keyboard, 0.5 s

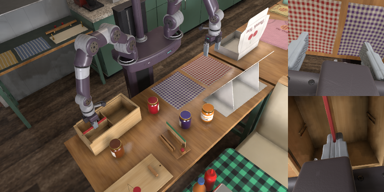R -386 978 744, 0 100 0, -68 0 74, 3. L 342 810 1144, 0 100 0, -80 0 -60, 94. Base. Camera 1092, -7 71 70, 99 10 0

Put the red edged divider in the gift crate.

R> d1 f17 x3
